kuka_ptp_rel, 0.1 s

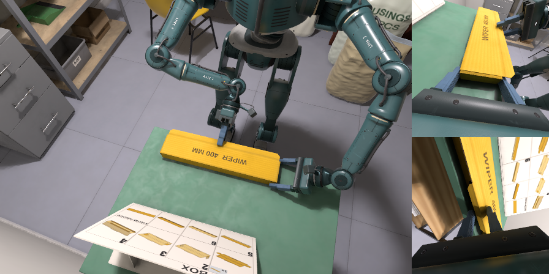R joints 60 19 -104 108 -5 -89 12, 473 -22 29, 87 0 -50, 50 2 87, 28. L joints 86 37 -140 60 -164 -61 51, 523 197 16, 1 -87 -50, -100 -1 -1, 84. Torso joints 386. Base. Camera 906 110 871, -45 -20 -87, -34 94 -4

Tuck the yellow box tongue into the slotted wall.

R: GRIP(27.6)
L: GRIP(82.9)
